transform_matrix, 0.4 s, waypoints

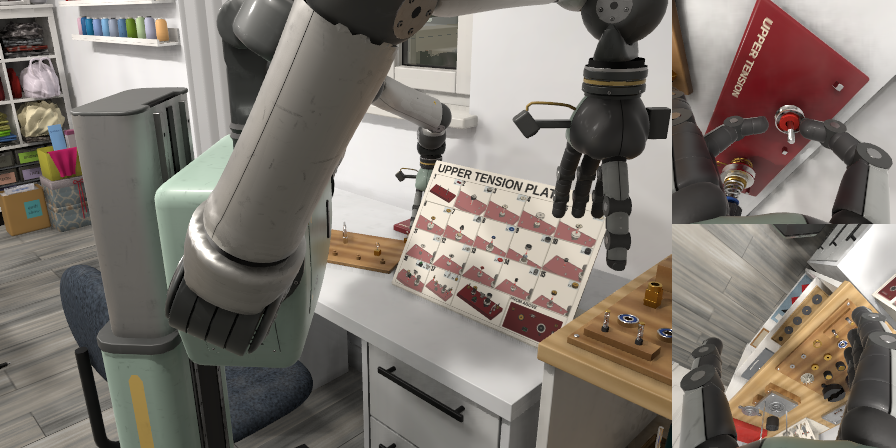R 467 -131 376, 0 0 -100, 0 100 0, 126, tips 0 -75 145, 23 74 147, 0 74 147, -23 74 147. L 318 805 41, 0 0 -100, 27 96 0, 28, tips 0 24 129, 23 -98 133, 0 -22 130, -23 -101 131. Base. Camera 261 -788 629, -12 93 -35, 99 11 -4
right matrix: -1.000 0.000 -0.002 0.467 0.000 1.000 -0.001 -0.131 0.002 -0.001 -1.000 0.376; gripper: 0.126; thumb: 0.000 -0.075 0.145; index: 0.023 0.074 0.147; middle: 0.000 0.074 0.147; ring: -0.023 0.074 0.147
left matrix: -0.963 0.269 0.000 0.318 0.269 0.963 0.004 0.805 0.001 0.004 -1.000 0.041; gripper: 0.028; thumb: 0.000 0.024 0.129; index: 0.023 -0.098 0.133; middle: 0.000 -0.022 0.130; ring: -0.023 -0.101 0.131
base: 0.000 0.000 0.000

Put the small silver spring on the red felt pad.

right matrix: -1.000 0.000 -0.001 0.467 0.000 1.000 -0.001 -0.131 0.001 -0.001 -1.000 0.376
left matrix: -0.952 0.307 -0.002 0.312 0.307 0.952 0.002 0.805 0.003 0.001 -1.000 0.079; index: 0.023 -0.103 0.129; ring: -0.023 -0.103 0.129
